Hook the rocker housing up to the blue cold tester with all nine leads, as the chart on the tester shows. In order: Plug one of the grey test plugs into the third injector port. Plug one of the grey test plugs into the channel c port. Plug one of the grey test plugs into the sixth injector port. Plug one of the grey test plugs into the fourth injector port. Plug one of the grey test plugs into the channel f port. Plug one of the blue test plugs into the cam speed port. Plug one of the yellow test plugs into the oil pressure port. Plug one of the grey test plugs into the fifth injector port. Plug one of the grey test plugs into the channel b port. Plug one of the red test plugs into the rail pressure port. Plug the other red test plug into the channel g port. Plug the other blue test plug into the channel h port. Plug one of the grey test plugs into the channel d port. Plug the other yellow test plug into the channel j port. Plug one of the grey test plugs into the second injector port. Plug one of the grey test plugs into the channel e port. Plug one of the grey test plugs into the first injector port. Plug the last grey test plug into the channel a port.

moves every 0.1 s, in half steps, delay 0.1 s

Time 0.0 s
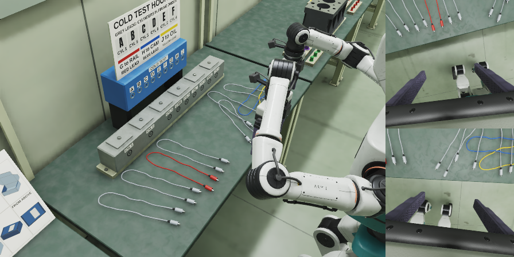C543 R593716530500600501564499577128e658680549 L562701451500600500563501577128e547667385

hold
B503500501
B512500502
B525500504
B537500507
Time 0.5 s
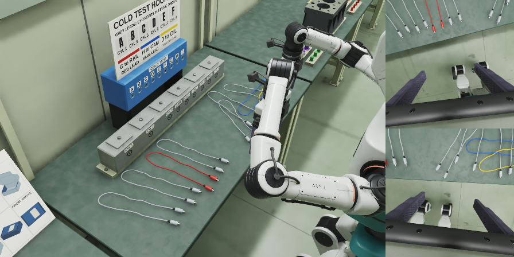C543 R590715532500600501564499577128e656680550 L560701452499600500563501578128e545667386

B547500509
B554501511
B559501512
B562501512
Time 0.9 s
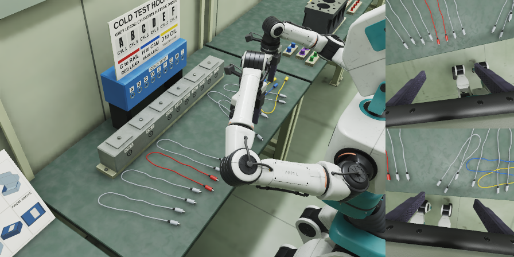C543 R570715543500600501561499579128e638680562 L542701463499600500561501580128e531667395

B563501512
B562500512
B558500511
B551500509
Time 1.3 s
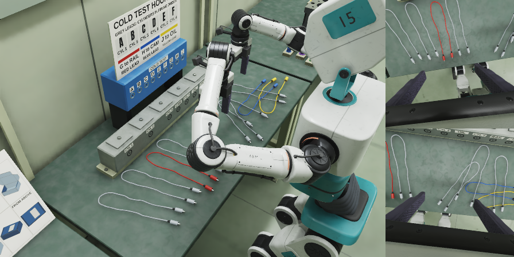C543 R544716557500600501558499581128e611680578 L519701475500600500558500582128e511667407

B542501508
B531501506
B520500504
B509500502
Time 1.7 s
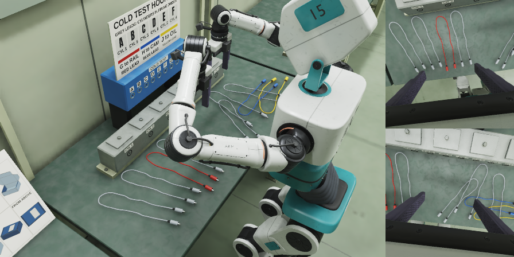C543 R527716565500600501556499583128e590680590 L503701483500600500556500583128e495667416

hold
hold
hold
hold
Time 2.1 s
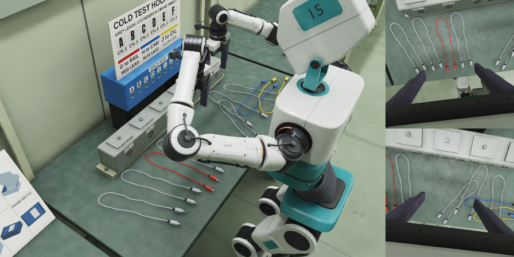C543 R527715565500600501556499583128e590680590 L504701483500600500556501583128e495667416

hold
hold
R506502502499490502497e510494506
R511506504499480502493e523488513
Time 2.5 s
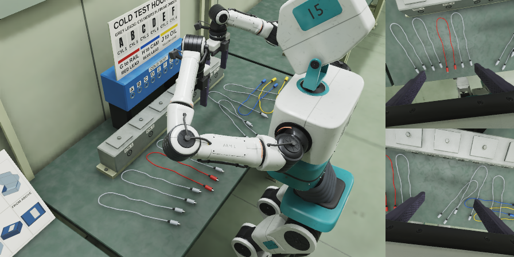C543 R527716565500600501555499583128e590680590 L503701483500600500556501583128e495667416

R516508504500474504500e529486518
R518510503500468506491e535488521
R521514502498464506500e537490521
R520512504499464504496e536490519
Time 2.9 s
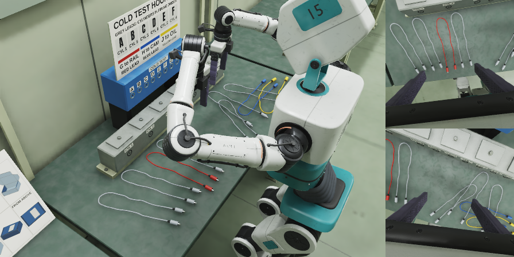C543 R531718566495600500532502595116e598677595 L503701483500600500556500583128e495667416

R520512504499464504500e536488517
R520514504498464506495e537492515
R520512504500464506500e533500515
R520512504500464506495e529510514
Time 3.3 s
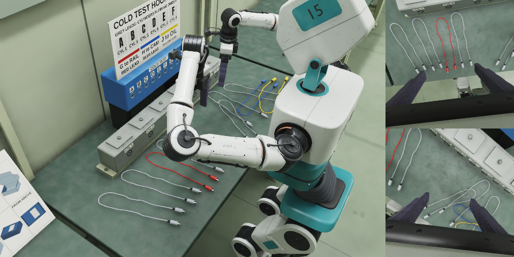C543 R535721567492600498508503600107e604675597 L503701483500600500556500583128e495667416

R520510504499466504500
R519512506499466504496
R519510506498464506500
R522512505498464506495
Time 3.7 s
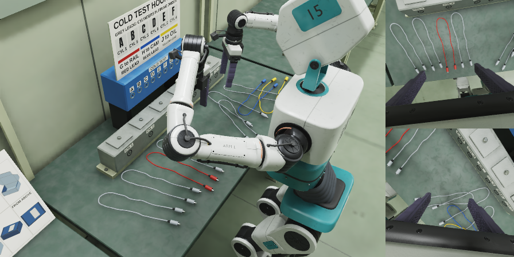C543 R539723568489599495481503598098e611678600 L503701483500600500556500583128e495667416

R522512505500464504500
R522512505500464504495
R523512503499466504500
R523514503498466506496
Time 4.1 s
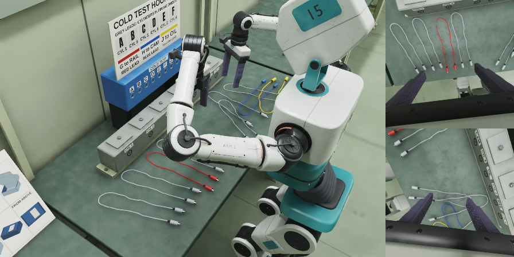C543 R544726569487599491454503589088e617681603 L503701483500600500556500583128e495667416

R520512504500464506500
R520512504500464504495
R521512502499464504500e526504504
R523512503499464504496
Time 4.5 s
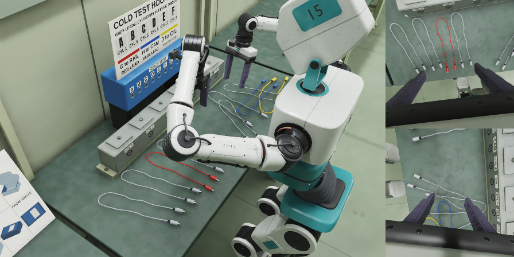C543 R548729569486598486432501573079e623685604 L503701483500600500556500583128e495667416

R524512503499466504500
R523516503497466503497
R523522501494464500500
R525524502494464500496
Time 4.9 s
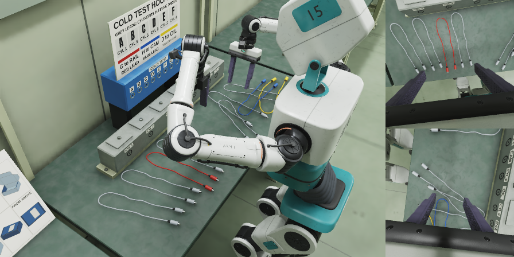C543 R554732569488597481415500552072e629687605 L503701483500600500556501583128e495667416

R524524503494464500500
R524522503494464500497
R524524503494464498500
R526526504496466499497
